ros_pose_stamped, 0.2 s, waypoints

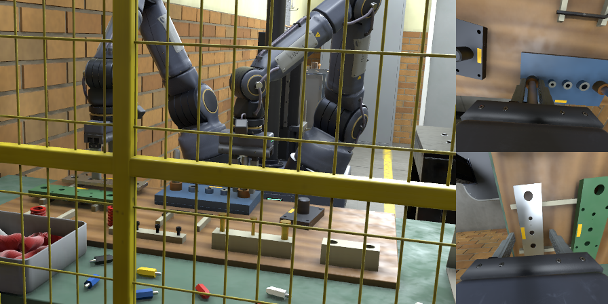R 376 -311 56, 0 1 -100, 100 0 0, 72. L 390 27 56, 0 0 -100, 0 -100 0, 25. Base. Camera 1566 296 376, -95 -25 -20, -26 96 4
right_pose: {position: {x: 0.3764, y: -0.3109, z: 0.0565}, orientation: {x: -0.706, y: -0.708, z: -0.002, w: 0.001}}
right_gripper: {position: 0.0722}
left_pose: {position: {x: 0.3900, y: 0.0271, z: 0.0563}, orientation: {x: 1.000, y: 0.001, z: 0.002, w: 0.001}}
left_gripper: {position: 0.0251}
base: {forward: 0.0000, left: 0.0000, turn_left: 0.000}

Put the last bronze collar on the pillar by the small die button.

right_pose: {position: {x: 0.3763, y: -0.3108, z: 0.0565}, orientation: {x: -0.706, y: -0.708, z: -0.002, w: 0.002}}
left_pose: {position: {x: 0.3906, y: 0.0285, z: 0.0547}, orientation: {x: 1.000, y: 0.001, z: 0.002, w: 0.001}}
left_gripper: {position: 0.0401}
base: {forward: 0.0001, left: 0.0000, turn_left: 0.000}
